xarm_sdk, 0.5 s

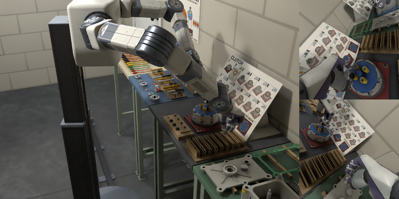R 566 -296 1022, 1 0 -100, 71 70 1, 10, tips 15 34 124, 23 59 125, 6 59 126, -10 40 66, -21 39 59. L 540 42 981, 0 0 -100, -91 42 0, 5, tips 11 -32 123, 24 -60 126, 6 -44 67, -9 -40 59, -21 -39 54. Base. Camera 291 -1412 1746, -2 89 -46, 100 1 -2
right.set_servo_cartesian([566.3, -296.2, 1021.9, 179.6, 0.1, 134.4])
right.set_gripper_position(89)
right.move_thumb(15.3, 34.2, 124.4)
right.move_index(23.2, 59.2, 125.0)
right.move_middle(6.0, 59.3, 125.6)
right.move_ring(-10.1, 40.0, 66.0)
right.move_little(-21.4, 39.2, 59.3)
left.set_servo_cartesian([539.6, 41.5, 980.7, -179.9, 0.1, -115.1])
left.set_gripper_position(43)
left.move_thumb(11.4, -32.1, 123.5)
left.move_index(24.2, -59.6, 125.7)
left.move_middle(6.4, -44.2, 66.9)
left.move_ring(-9.4, -39.8, 58.9)
left.move_little(-21.3, -38.7, 53.7)
base.move(0.0, 0.0, 0.0)

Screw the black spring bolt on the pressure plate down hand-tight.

right.set_servo_cartesian([566.8, -296.5, 1021.5, 179.6, 0.1, 134.4])
right.move_thumb(16.1, 34.7, 124.4)
right.move_ring(-10.1, 40.0, 65.5)
right.move_little(-20.7, 39.3, 58.8)
left.set_servo_cartesian([540.6, 40.8, 980.5, -180.5, -0.1, -53.0])
left.set_gripper_position(101)
left.move_thumb(14.3, -28.1, 124.5)
left.move_index(15.1, -65.8, 125.6)
left.move_middle(6.4, -43.9, 73.4)
left.move_ring(-9.4, -39.9, 64.0)
left.move_little(-20.5, -38.7, 57.8)
base.move(0.0, -0.1, 0.0)
